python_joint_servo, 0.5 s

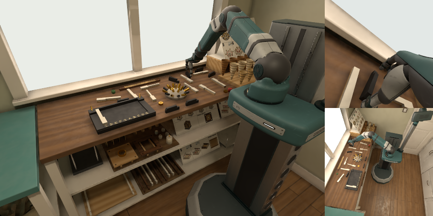R joints 106 61 75 -1 1, -129 -706 43, -3 -14 -99, -28 -95 14, 59, tips 15 -3 124, 15 97 125, 6 44 74. Torso joints 648. Base. Camera 714 364 574, -42 -73 -54, -87 50 0
arm.servo_j([1.853, 1.070, 1.301, -0.017, 0.011])
arm.gripper.move(0.059)
arm.move_thumb(0.015, -0.003, 0.124)
arm.move_index(0.015, 0.097, 0.125)
arm.move_middle(0.006, 0.044, 0.074)
torso.move(0.648)
base.move(0.000, 0.000, 0.000)

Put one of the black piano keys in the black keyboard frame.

arm.servo_j([1.853, 1.106, 1.287, -0.041, 0.015])
arm.gripper.move(0.056)
arm.move_thumb(0.015, 0.002, 0.124)
arm.move_index(0.015, 0.091, 0.125)
arm.move_middle(0.006, 0.043, 0.075)
